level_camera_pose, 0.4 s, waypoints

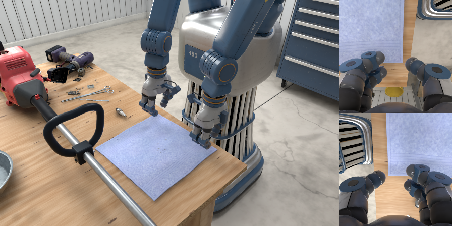R -35 501 728, 0 100 -1, -70 0 -72, 31, tips 0 -28 115, 15 26 117, -15 26 117. L 118 502 579, 0 100 0, 70 0 71, 31, tips 0 28 116, 15 -26 117, -15 -26 117. Camera 556, 0 59 81, 100 -1 0
R491625432500600499430500428031t500500500i500500500m500500500 L530625395500600500570500571031t500500500i500500500m500500500

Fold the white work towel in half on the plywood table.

R491633432500600500430500428032i500501500m500500499 L530633395500600500570500571032
